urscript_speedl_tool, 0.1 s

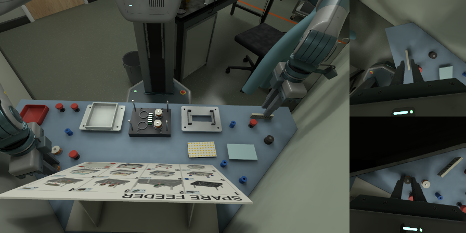R -368 556 174, -8 100 -3, -36 -1 93, 26. L 356 519 389, 0 100 0, -6 0 -100, 22. Base. Camera 578, 2 83 56, 100 -2 0

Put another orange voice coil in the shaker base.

speedl(in_tool([-0.007, 0.004, -0.075, 0.00, 0.00, 0.00]), a=5) # right
rq_move(255) # right
speedl(in_tool([0.000, 0.000, 0.000, 0.00, 0.00, 0.00]), a=5) # left
rq_move(212) # left
set_base([0.000, 0.000, 0.00])
